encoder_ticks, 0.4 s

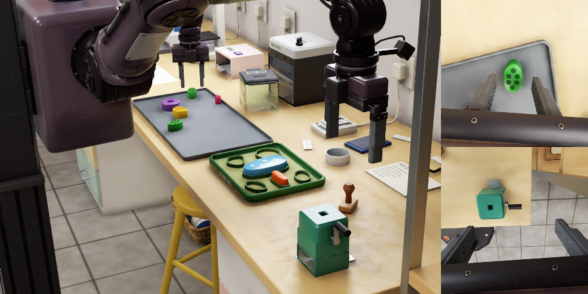R joints 2 126 -1 102 -84 36 103, 380 -481 264, 0 0 -100, 0 -100 0, 110. L joints 103 52 -133 46 -71 28 -27, 526 571 49, -1 0 -100, 92 -38 0, 48. Torso joints 650. Base. Camera -243 -1351 713, 37 84 -39, 91 -42 -4
2076,3481,2041,3204,1093,2453,3215,110,3216,2641,534,2568,1242,2372,1740,48,650,0,0,2048

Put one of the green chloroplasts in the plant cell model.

2076,3481,2041,3203,1093,2453,3215,110,3182,2644,546,2566,1275,2366,1753,48,650,0,0,2048
